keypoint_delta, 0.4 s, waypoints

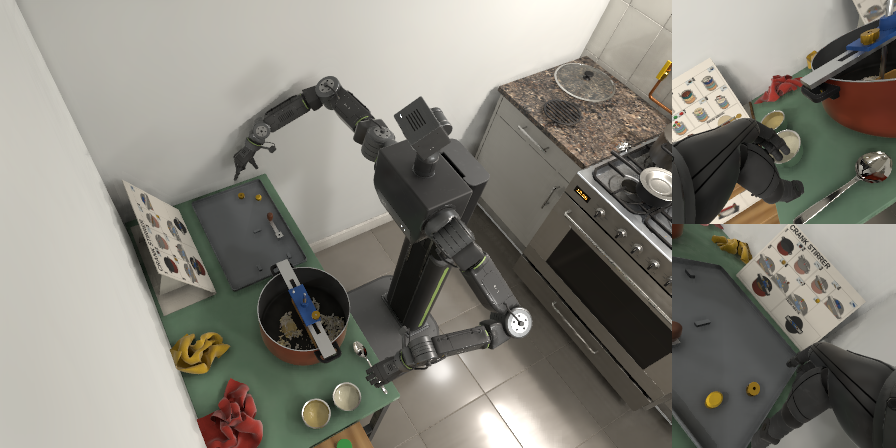R -264 1490 1316, 0 100 0, -77 0 -64, 61, tips 13 -11 103, 13 89 104, 5 37 62, -8 34 55, -18 33 50. L 220 1497 536, -11 97 21, 88 0 48, 35, tips 13 -15 105, 18 -63 105, 3 -63 105, -10 -64 102, -24 -66 92. Base. Camera 1620, 5 81 59, 100 -6 0

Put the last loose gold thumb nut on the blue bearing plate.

R490525490490500491510500509t500511501i500489501m500500500r500500500l500500500 L500500498496500500504501505t500500499i500500500m500500500r500500500l500500500 B500500500
